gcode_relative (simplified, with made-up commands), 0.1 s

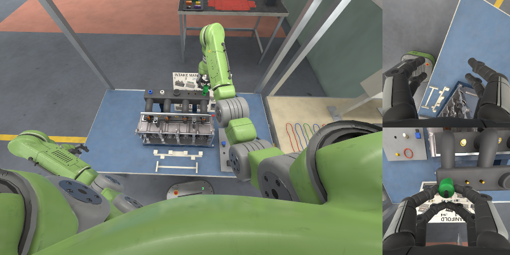R 628 -167 370, -1 -1 -100, 18 98 -1, 24, tips 19 -19 147, 18 21 147, -18 6 142, -18 -6 142. L 336 518 237, 0 -1 -100, 98 18 0, 84, tips 18 50 146, 18 -50 147, -18 -50 147, -18 50 147. Base. Camera 97 -7 934, 44 -7 -89, -14 -99 0

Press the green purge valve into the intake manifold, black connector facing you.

T1 G91 G1 X1.0 Y1.3 Z0.3 A0.0 B0.0 C0.0 S8.2
T1 M100 (thumb) 0.0 2.6 -1.5
T1 M100 (index) 0.0 -3.5 -3.0
T1 M100 (middle) 0.0 -3.3 -2.3
T1 M100 (ring) 0.0 3.3 -2.3
T2 G91 G1 X0.0 Y0.0 Z0.0 A0.0 B0.0 C0.0 S84.3
